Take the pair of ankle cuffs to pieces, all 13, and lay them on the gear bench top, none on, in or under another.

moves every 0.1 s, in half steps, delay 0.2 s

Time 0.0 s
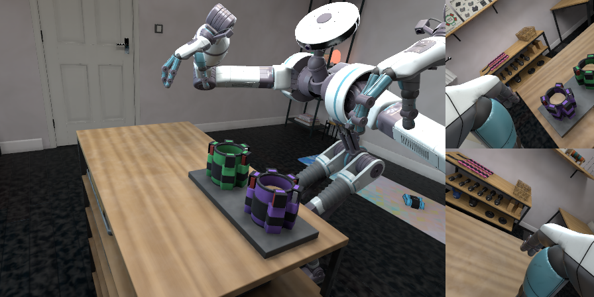C523 R473551515500600500406500467119t521487652i530630654m506630655e483560618 L584536388500600500594500533119t521514652i530370654m506370654e676570410

hold
Li499500500m500502500
Li497500500m500524498
Li494500500m500554482
Li493500499m502568454
Lm503550448
Lm502523461
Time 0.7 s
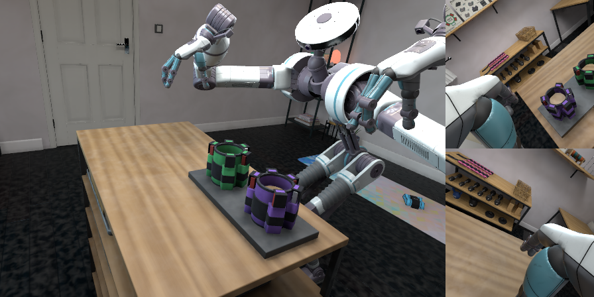C523 R473551515500600500406500467119t521487652i530630654m506630655e483560618 L584536388500600500594500533096t521514652i524371653m506423637e676570410

hold
Lm500502492
Li499501500m500500494
L492506499500502500500t500497501i499504500
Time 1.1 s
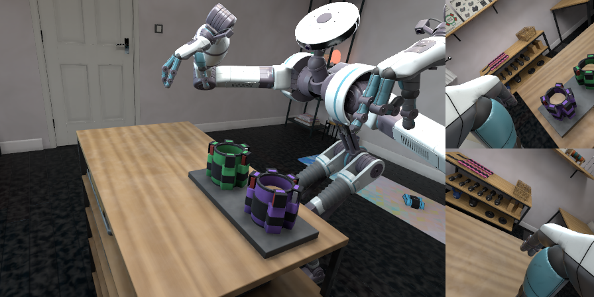C523 R473551515500600500406500467119t521487652i530630654m506630655e483560618 L584536388500600500594500533083t521514652i522375654m508446597e676570410

L477514501500504500500t500493501i500507500
L462522500500508500500t500490501i500507499
L450528499500510500500t500489501i500507499
L445532499500512500500t500490500i500507499
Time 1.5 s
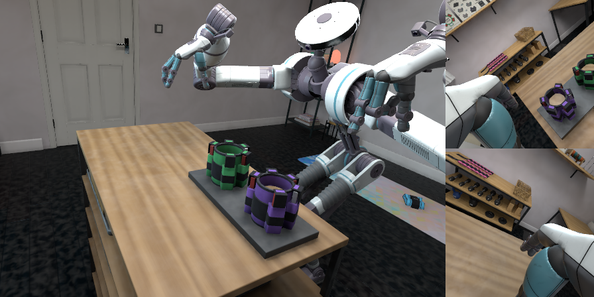C523 R473551515500600500406500467119t521487652i530630654m506630655e483560618 L580539388500600500595500530072t522507653i522384655m508445593e675570410

L440536500500512500500t500490500i500508500
L440538500501512502500t500489500i500510500
L442538499500512503500t500489500i500511500
L441536497500512503500t500489500i500511500
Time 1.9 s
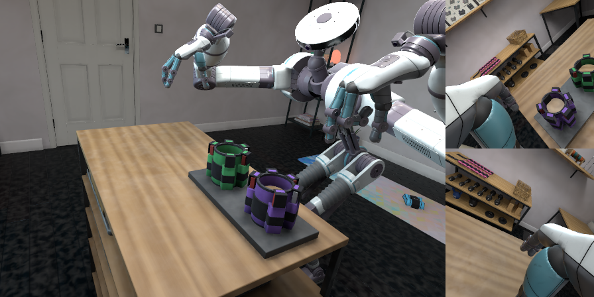C523 R473551515500600500406500467119t521487652i530630654m506630655e483560618 L568546388501600500597499522055t522494653i522394655m508445593e675566409

L441536497500514503500t500490500i500511500
L441536497500514503500t500490500i500505500
L443538497500512503500t500491500i500505500
L443536497498512501500t500499500i500504500
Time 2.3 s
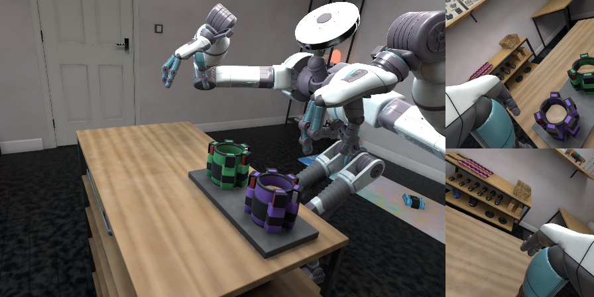C523 R473551515500600500406500467119t521487652i530630654m506630655e483560618 L555553387500600500599500513036t522482653i522406655m508445593e673560408

L442534499501512502500t500491499i501514498m501500497
L448530499501510502500t499500500i500502500m501500500
L458526499500508503500t500496500m500500501
L473516499
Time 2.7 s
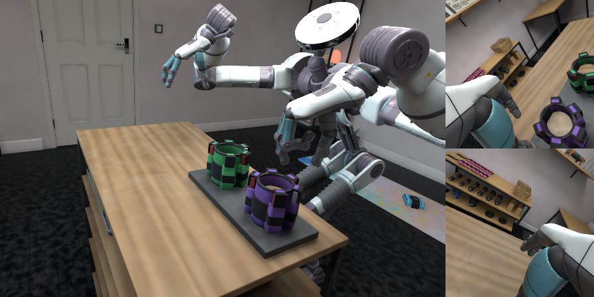C523 R473551515500600500406500467119t521487652i530630654m506630655e483560618 L545559387501600500600499505026t522476653i522414654m509445591e672552407

L489506499500502503500t500499500
hold
L500500500
Li500501500
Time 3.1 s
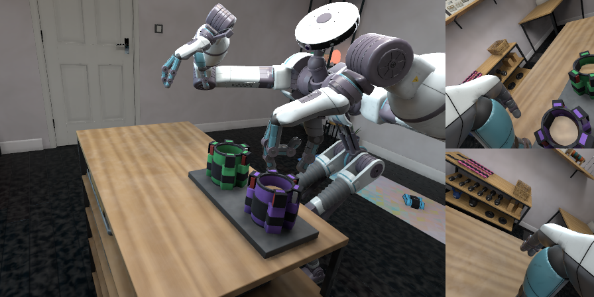C523 R473551515500600500406500467119t521487652i530630654m506630655e483560618 L540562387500600500600500502026t521474653i522410655m508445593e670546406

L500504497506500501500t500499500
L501510494513500500500
L501518489521500501500
L503524485528500500500
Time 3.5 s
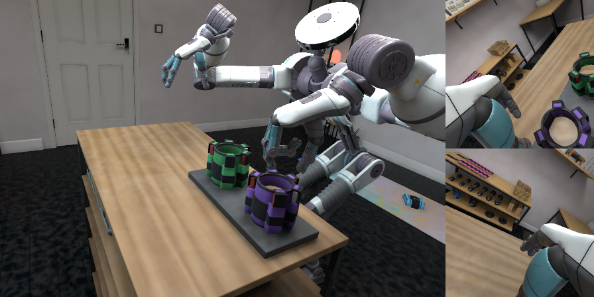C523 R473551515500600500406500467119t521487652i530630654m506630655e483560618 L540563387500600504600500502026t521474653i522411655m508445593e670546406

L504528483534500501500
L503530482534500501500
L503530482535500502500
L502530483535500502500
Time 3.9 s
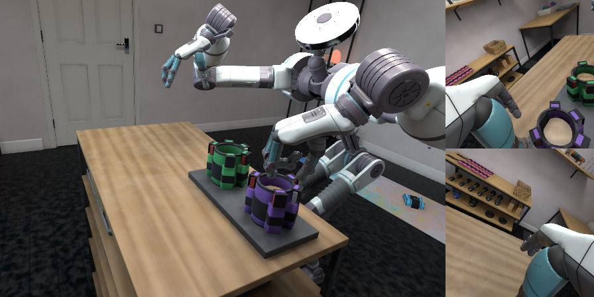C523 R473551515500600500406500467119t521487652i530630654m506630655e483560618 L541569384500596526600500502025t521474653i522411655m508446593e669545406

L502530483534500501500
L501530486531500500500
L501530492527500501500
L501534502520500502500
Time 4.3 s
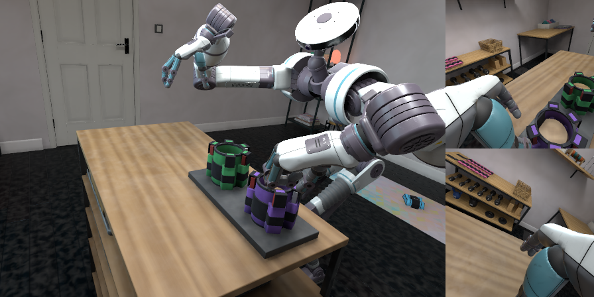C523 R473551515500600500406500467119t521487652i530630654m506630655e483560618 L541574382499589547600500502025t521474653i522411655m508446593e667542406

L500534510511500501500
L501532517504500499500
L500528518
L501524517
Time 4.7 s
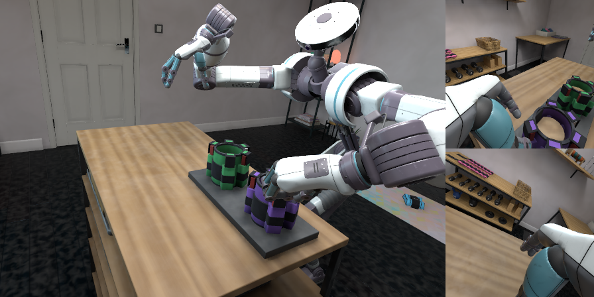C523 R473551515500600500406500467119t521487652i530630654m506630655e483560618 L541581384499582557600500502025t521474653i522411655m508446593e666542405

L500516510
L501508504
hold
hold
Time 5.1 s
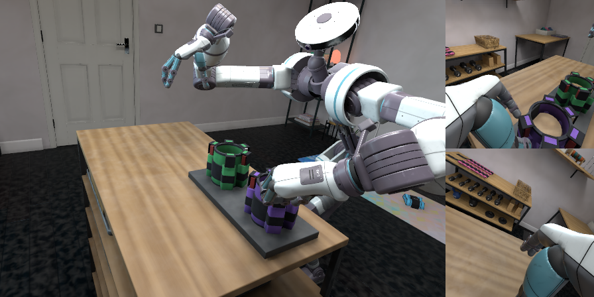C523 R473551515500600500406500467119t521487652i530630654m506630655e483560618 L541584386499582557600500502025t521474653i522411655m508446593e667544406

hold
Lt500496500i500504500
Lt500495500i501505500
hold
Lt500496500i501505500
Lt500496500i500505500
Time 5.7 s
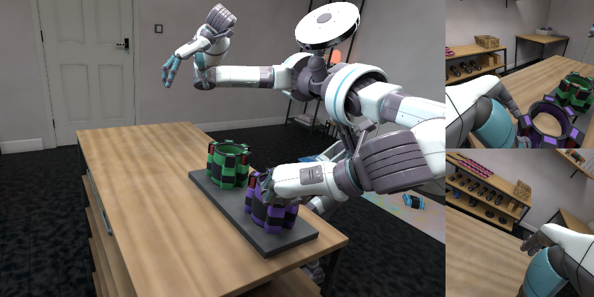C523 R473551515500600500406500467119t521487652i530630654m506630655e483560618 L541585386499582557600500502021t522471653i522413655m508446593e667545406

Lt500496500i500505500
Lt500496500i499500500
Lt500496500i500499500
Lt500496500
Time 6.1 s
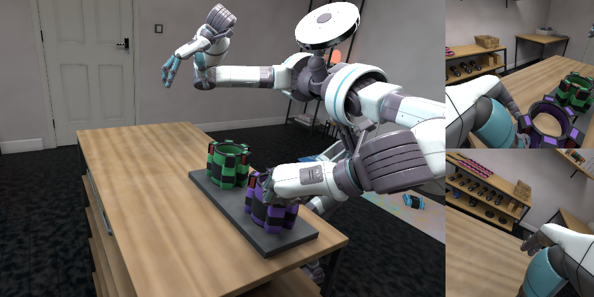C523 R473551515500600500406500467119t521487652i530630654m506630655e483560618 L541584386499582557600500502014t522466653i523417655m508446593e667544406

Lt500495500
Lt499498499i500504499
Lt500496498i501508498m500500497
Lt500493497i501512497m500501496
Lt501492498
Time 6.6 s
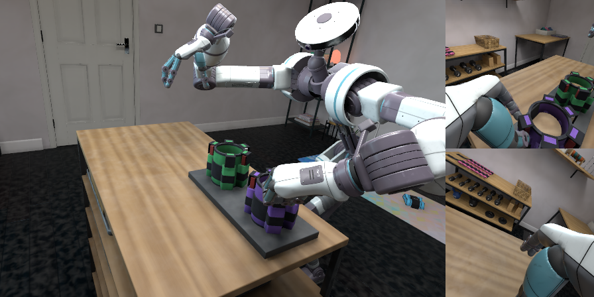C523 R473551515500600500406500467119t521487652i530630654m506630655e483560618 L542584386499582557600500502011t522462653i523417655m508445593e667545406

Li501509498m500500496
L500498500m500500496
L499496498m500500496
L500494497m500500496
L499492496
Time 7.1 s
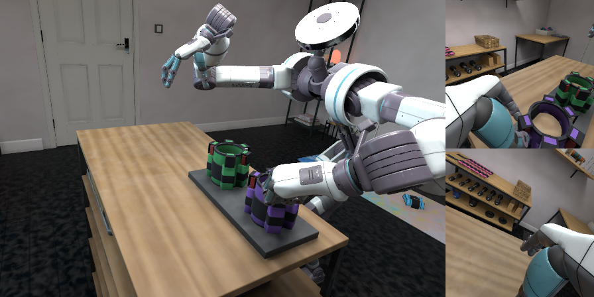C523 R473551515500600500406500467119t521487652i530630654m506630655e483560618 L541584386499582557600500502010t522463653i523419654m508446587e667544406

L499486496t501491498m500500496
L499480496
L502478496m500500496
L500478497
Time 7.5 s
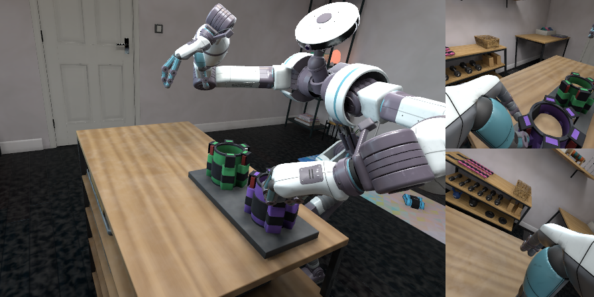C523 R472551514500600500406500467119t521487652i530630654m506630655e483560618 L541583386499582557600500502010t521463653i523419655m509446582e666543406

L500480497
Lm500498499
hold
hold
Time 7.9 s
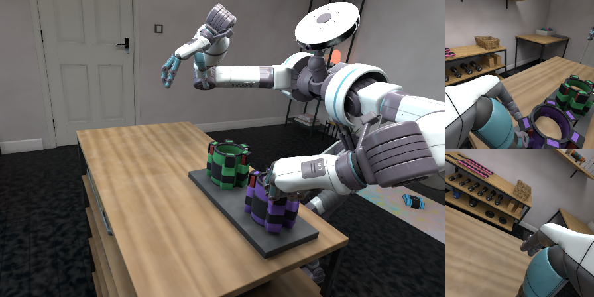C523 R472551514500600500406500467119t521487652i530630654m506630655e483560618 L541580385499582557600500502010t521463653i523419655m509446579e666543406

hold
L501500494
L501504489
L500506484t503490498i501509498
L500506484
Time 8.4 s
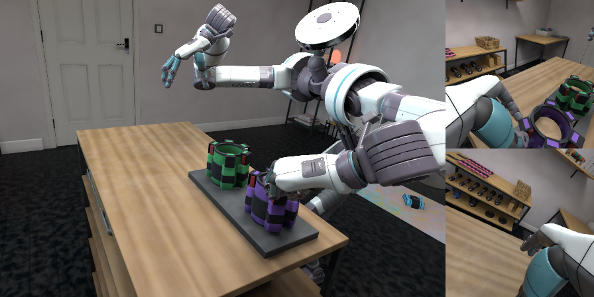C523 R473551514500600500406500467119t521487652i530630654m506630655e483560618 L541580385499582557600500502011t521463653i523419655m509444579e666542405

L502508483
L502510483
L500512484
L501514486
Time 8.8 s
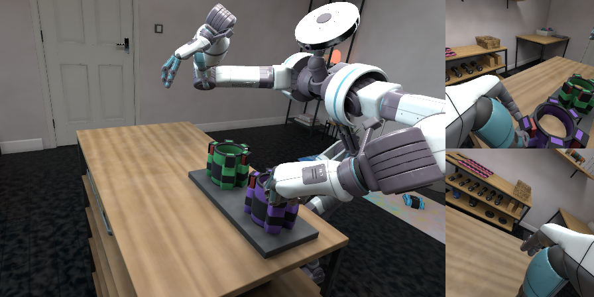C523 R472551515500600500406500467119t521487652i530630654m506630655e483560618 L541582382499582557600500502011t522462653i523419655m509444579e664540405

L501516489
L501516492
L499512496
hold
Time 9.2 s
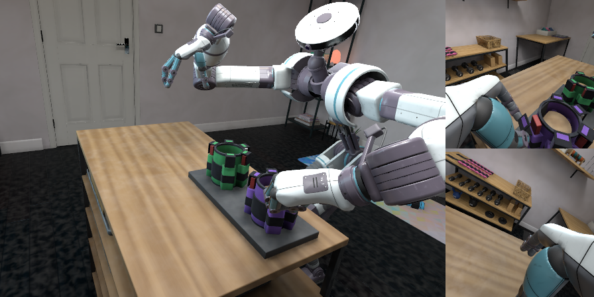C523 R473551515500600500406500467119t521487652i530630654m506630655e483560618 L541585379499582557600500502011t522462653i523419655m509444579e663539405

hold
hold
Lt501495499i501504499
Lt501500500i500500501
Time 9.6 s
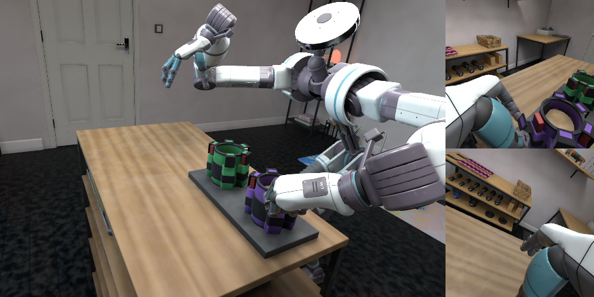C523 R473551515500600500406500467119t521487652i530630654m506630655e483560618 L541586379499582557600500502011t522462653i523419655m509444579e662538405

Lt500501500i500499500
hold
Lt500501500i500499499
hold
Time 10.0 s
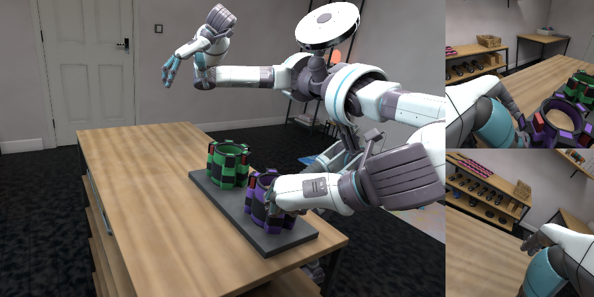C523 R473551515500600500406500467119t521487652i530630654m506630655e483560618 L541586379499582557600500502013t522464654i523418655m509444579e662538405

Lt500505500i499495500m500500501
Lt500509499i499493500m500501506
Lt500508499i499495500m500500507
Lt500504500i500498500m500500507
Li500501500m500500507
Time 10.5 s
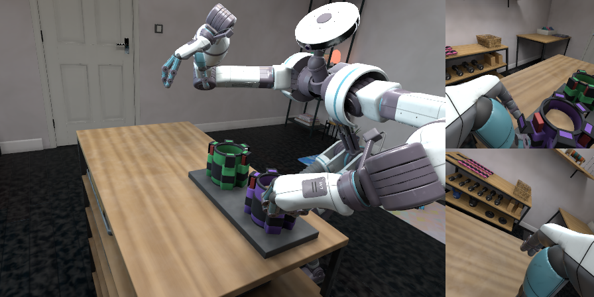C523 R473551515500600500406500467119t521487652i530630654m506630655e483560618 L541587379499582557600500502023t522472653i522411655m509445583e662538405

Lt500499500m500501503
Lt500499500m500500503
Lm500500503
L501500504
L500500510
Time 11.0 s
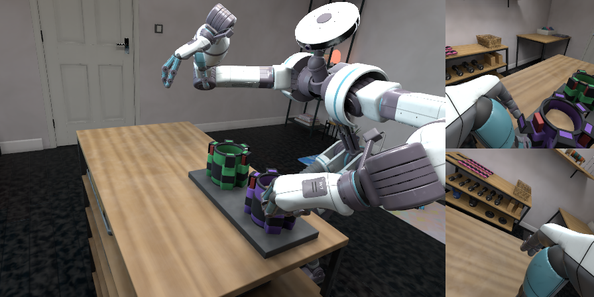C523 R473551515500600500406500467119t521487652i530630654m506630655e483560618 L541586379499582557600500502023t522472653i522412655m509445590e662538405

L500498518m500501502
L499496524
L499496527
L500496528
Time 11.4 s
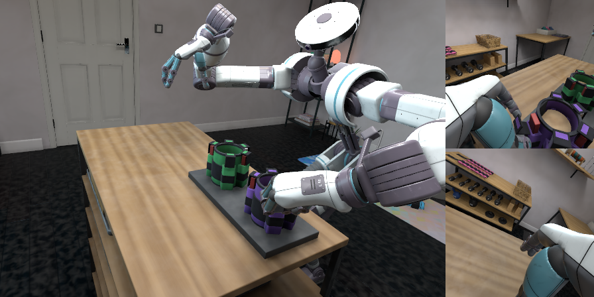C523 R473551515500600500406500467119t521487652i530630654m506630655e483560618 L541586382499582557600500502023t522472653i522412655m509446593e665541405

L500496526
L499498521
L499498514
hold
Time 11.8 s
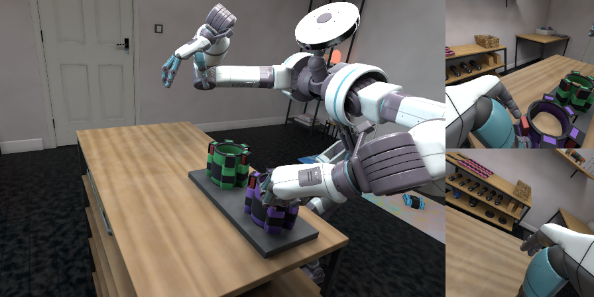C523 R473551515500600500406500467119t521487652i530630654m506630655e483560618 L541585388499582557600500502023t522472653i522412655m509446593e667545406

L501500502
hold
hold
hold
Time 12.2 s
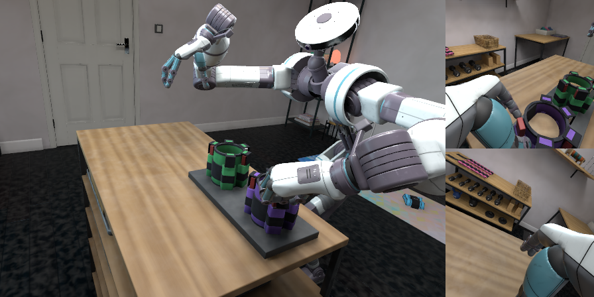C523 R473551515500600500406500467119t521487652i530630654m506630655e483560618 L541585388499582557600500502023t522472653i522412655m509446593e668546406

Lt500497500i500503500
Lt500495500i501504500
Li501504500
Lt499496500i500504500
Lt500496500i500504500
Lt500496500i500504500
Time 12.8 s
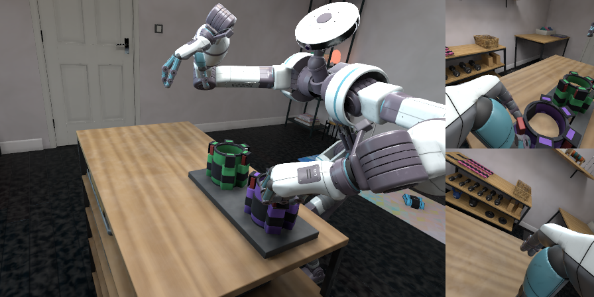C523 R473551515500600500406500467119t521487652i530630654m506630655e483560618 L541585388499582557600500502017t522468653i523415655m509446593e668546406

Lt500496500i500504500
Lt500496500i501504500
Lt499500500i500501500
Lt500492498i501508498m500500498
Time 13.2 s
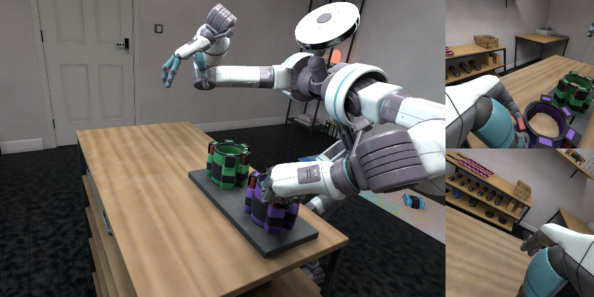C523 R473551515500600500406500467119t521487652i530630654m506630655e483560618 L541585388499582557600500502011t522464653i523419655m509446593e668546406

Lt501484495i502517495m500501496
Lt503477492i504523492
Lt503478493m500500496
Lt503478493i504523492m500500496
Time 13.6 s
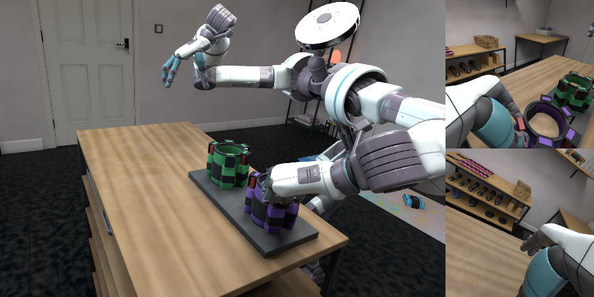C523 R473551515500600500406500467119t521487652i530630654m506630655e483560618 L541585388499582557600500502009t521462653i523421655m509446591e668546406

Lm500500496
Lm500500496
Lm500500496
L500496500
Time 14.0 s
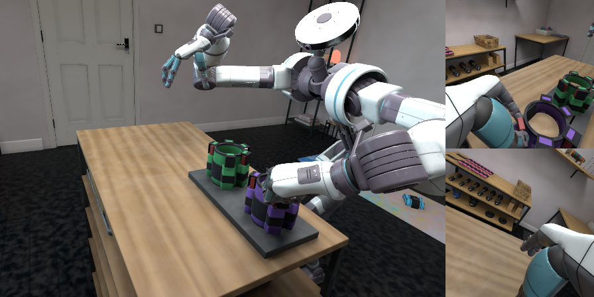C523 R473551515500600500406500467119t521487652i530630654m506630655e483560618 L541585388499582557600500502007t521461653i524421655m509446586e668546406

L500490500m500500496
L498482501
L498476501
L500468500m500498498
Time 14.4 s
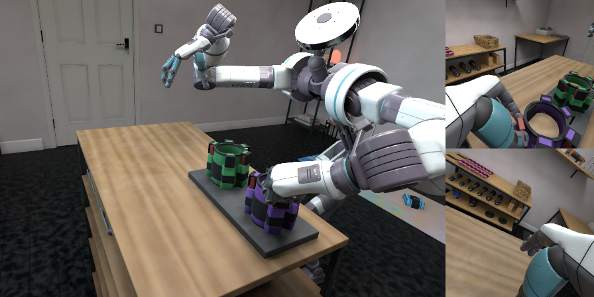C523 R473551514500600500406500467119t521487652i530630654m506630655e483560618 L541584388499582557600500502007t521461653i524421655m509446581e668546406

L500458500
L500448500
L500442500
L500440500
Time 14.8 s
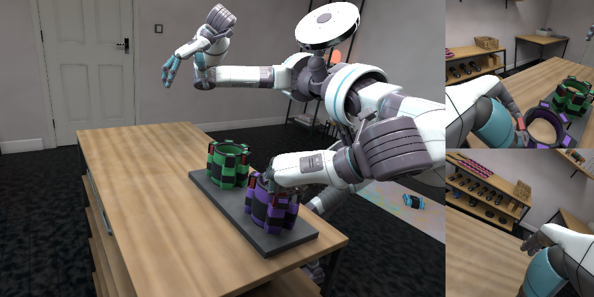C523 R473551514500600500406500467119t521487652i530630654m506630655e483560618 L541577388499582557600500502008t521461653i524421655m509444579e667544406

L500438500
L500440500
L500442500
L500446500
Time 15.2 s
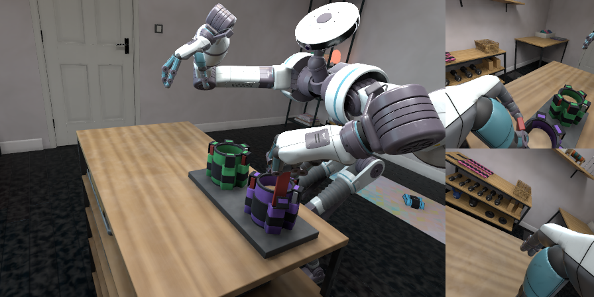C523 R473551515500600500406500467119t521487652i530630654m506630655e483560618 L541565388499582557600500502008t521461653i524421655m509444579e666539406

L500454500
L500470500
Lt504478493
L500496500
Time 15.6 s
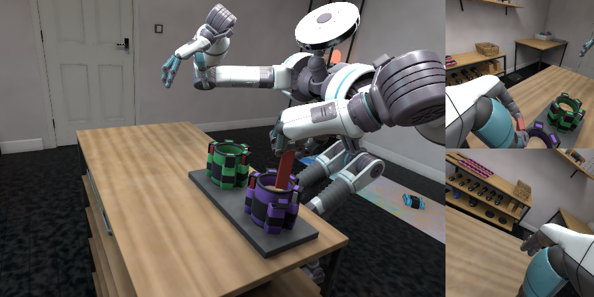C523 R473551515500600500406500467119t521487652i530630654m506630655e483560618 L541555388499582557600500502008t521461653i524421655m509444579e665535406

hold
hold
L487500497497498500500e493498498
L475500492490494498500
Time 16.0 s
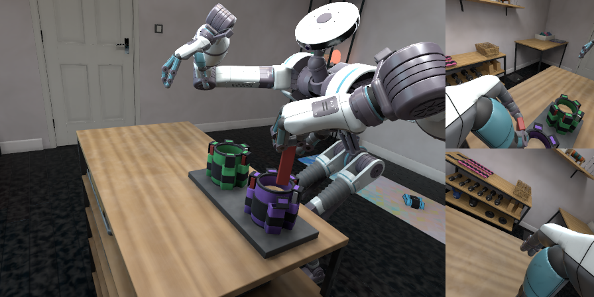C523 R473551514500600500406500467119t521487652i530630654m506630655e483560618 L541554388499582557600500502008t521461653i524421655m509444579e665535406

L463502486486490496500
L455502483482488494500
L445504478478486495500
L437506477474484493500e462440508
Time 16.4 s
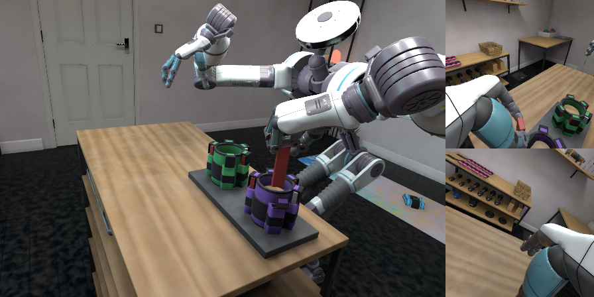C523 R473551514500600500406500467119t521487652i530630654m506630655e483559619 L537554387498585553600498505008t521461653i524421655m509444579e662532406

L433506475472482492500
L430504475471480493500
L429504473469480494500
L432508473469482494500
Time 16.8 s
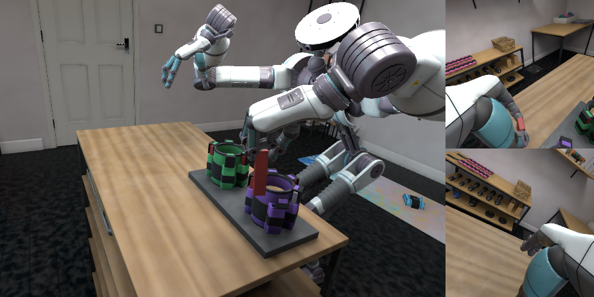C523 R473551515500600500406500467119t521487652i530630654m506630655e483560618 L522557380499593536598494518008t521461653i524421655m509444579e651516407

L432510473472482494500
L431516476474482493500
L437528477475484495500
L444536479476486496500t504478493i503522493
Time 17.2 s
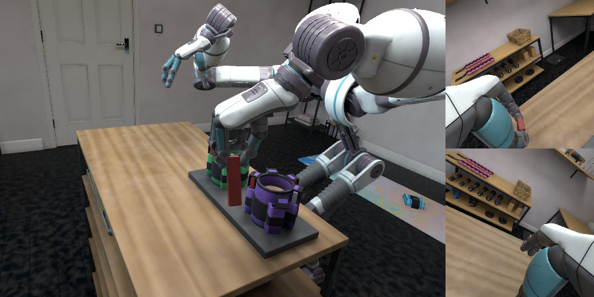C523 R473551515500600500406500467119t521487652i530630654m506630655e483560618 L508559374500599517595494532008t522462653i524421655m509444579e637504411

L449546479479488497500
L452552482482490497500
L455558483485490497500
L456562484485490497500
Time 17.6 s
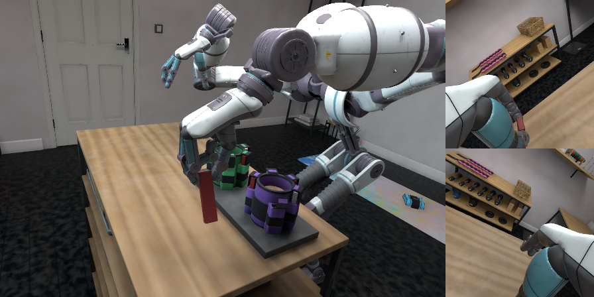C523 R473551515500600500406500467119t521487652i530630654m506630655e483560618 L496568370504600502591496541008t522462653i523422655m509444579e624499414

L458562483485492497500e431486517
L458558483485492497500
L463548484486492499500
L469544487489492499500
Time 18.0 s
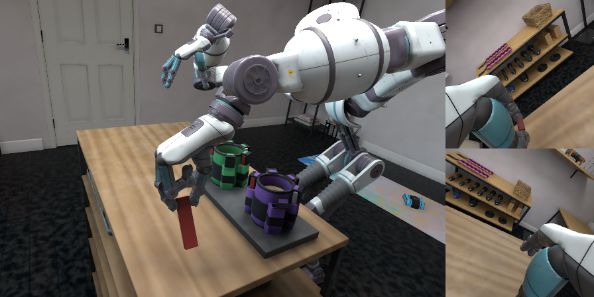C523 R473551514500600500406500467119t521487652i530630654m506630655e483560618 L488579367506600495589497546008t523462653i523422655m509444579e614498416

L477534488490494498500
L482526491492496499500
L491512495
hold
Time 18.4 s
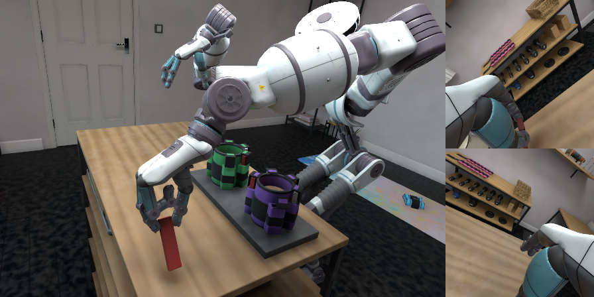C523 R472551514500600500406500467119t521487652i530630654m506630655e483560618 L481589363509599487586499551008t523462653i523422655m509444579e600498420

hold
hold
hold
L500504500
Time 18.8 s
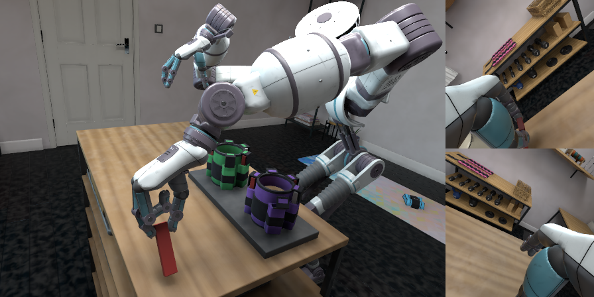C523 R473551515500600500406500467119t521487652i530630654m506630655e483560618 L480590363509599485586500552008t523462653i523422655m509444579e599498420

L500508500
L500518503
L498526504
L495528509
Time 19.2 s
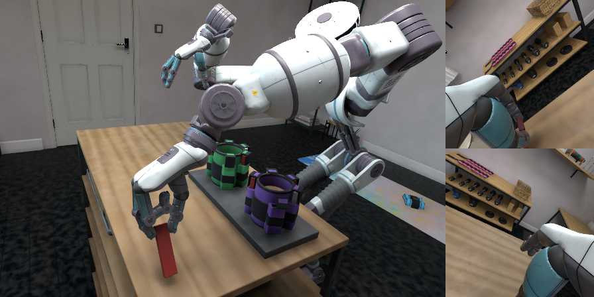C523 R473551515500600500406500467119t521487652i530630654m506630655e483560618 L480592363509599485586500552008t523462653i523422655m509444579e599499420

L490526513
L488524517e489510499
L490524519e493520495
L490526519
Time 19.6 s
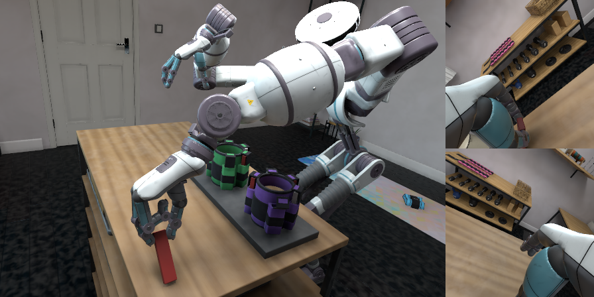C523 R473551515500600500406500467119t521487652i530630654m506630655e483560618 L478597365509599485586500552008t523462653i523422655m509444579e596500421

L490530519
L488528517e492516494
L491532518e499526486
L496532514
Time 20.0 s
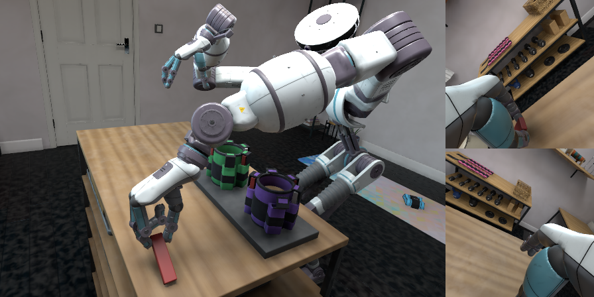C523 R473551514500600500406500467119t521487652i530630654m506630655e483560618 L476603369509598485586500552008t523462653i523422655m509444579e594503420

L498532510
L497524505
L497514503
L498506501t501478493
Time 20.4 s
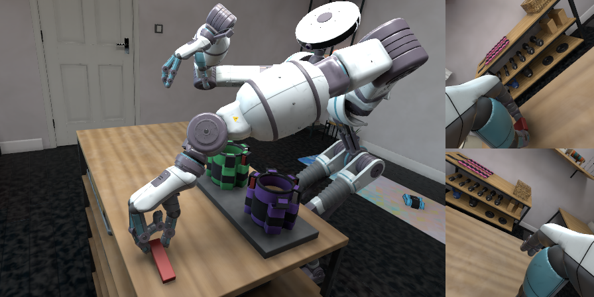C523 R473551514500600500406500467119t521487652i530630654m506630655e483560618 L475609371509598485586500552008t523461653i523422655m509444579e593506419

hold
hold
hold
Lt501484495i503516495
